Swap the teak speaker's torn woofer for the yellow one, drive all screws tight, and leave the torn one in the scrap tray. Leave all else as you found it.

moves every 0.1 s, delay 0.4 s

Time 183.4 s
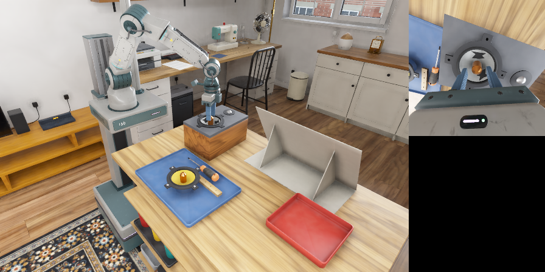C532 R510644516499600499542501591044e432539520

hold
R499501499500500500460
R499501499500500500460
R499501499500500500471
hold
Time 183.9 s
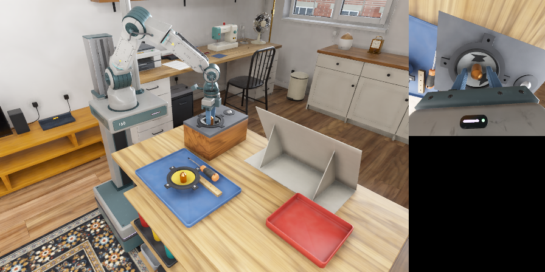C532 R510647516499600499542501591044e433540519

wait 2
R499492499
R500483499
R500472499
R497463498e500494508
R493458498e495491510
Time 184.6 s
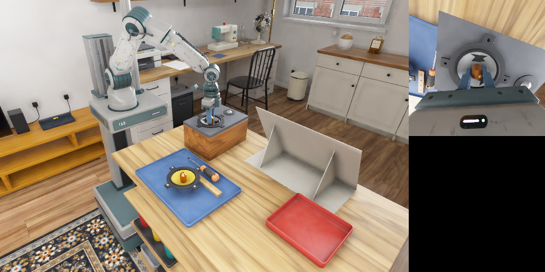C532 R510646516498600499542501591025e433539519

R486459497501500499500e492488513
R472472493
R457487489500501500500
R449497486500504500500
R449499486500506500500
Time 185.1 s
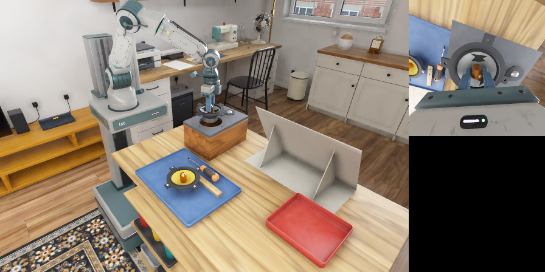C532 R507626515499600500542500591025e424532524

R450501487500507501500
R450502487500507501500
R449501487500507500500
R448500487500508500500
R448503488500508501500
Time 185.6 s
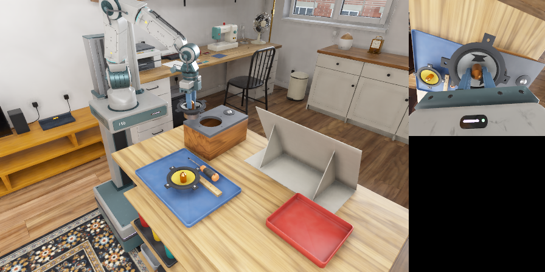C532 R483625509499600500550501587025e407522533

R449508488500507501500
R453514487500507500500
R457519487501508500500
R461525489501508500500
R465528491500507500500
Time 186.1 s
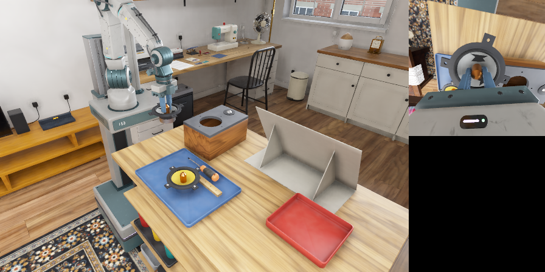C532 R456628503499600499561501579025e397517546

R471528493500507501500
R478527495500507501500e501506481
R483525496500507500500e502507483
R485521496500508499500e506506488
R488516497501508500500
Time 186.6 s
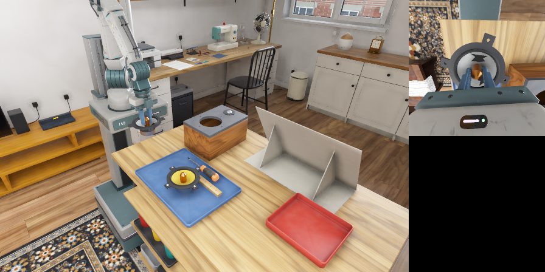C532 R436642498499600500572501569025e394518540

R491511497501507500500
R495505498500504500500
hold
R499498500
hold
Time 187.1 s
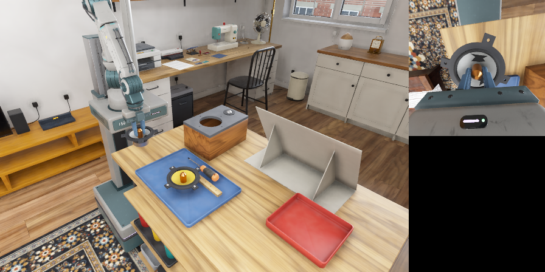C532 R429654497499600500581501558025e393522530

hold
hold
hold
hold
hold
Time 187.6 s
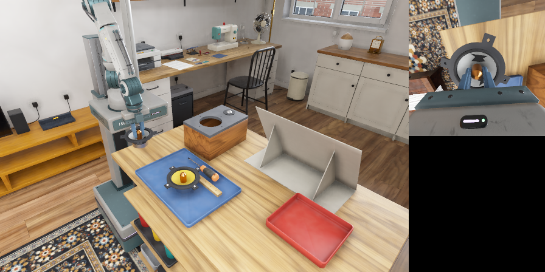C532 R428654497499600500582501558025e393522529

R499506499
R499515499
R499522498
R499523498
R499520498
R499516498
R498511499
R499506499
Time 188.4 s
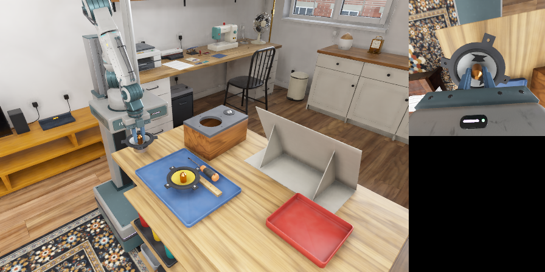C532 R428663497499600500582501558025e396526521

R499502499
R499501499500500500519
hold
hold
hold
